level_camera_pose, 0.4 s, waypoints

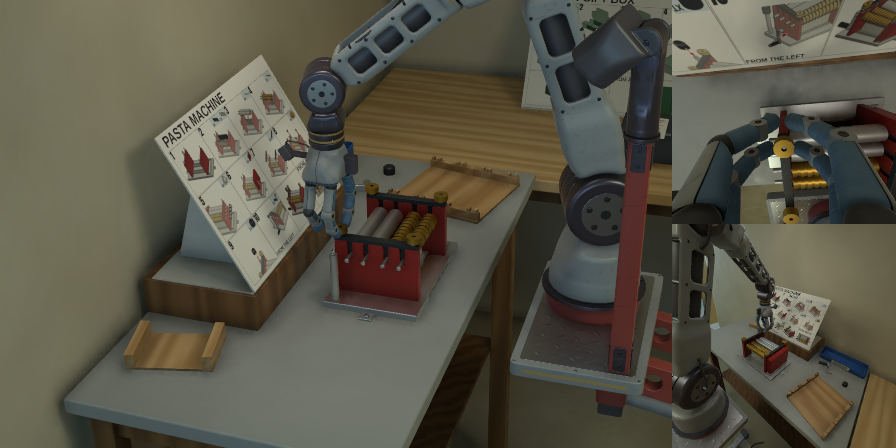R -47 839 1606, 0 100 0, 41 0 91, 4, tips 18 -11 144, 18 9 144, -18 18 146, -18 -19 146. Base. Camera 976, -2 46 89, 100 5 0
R488710652500600500541500591004t500500500i500500500m500500500r500500500 B500500500

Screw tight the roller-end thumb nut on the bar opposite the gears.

R489703656500600500542500591032t500487503i500516503m500507501r500494501 B500500501
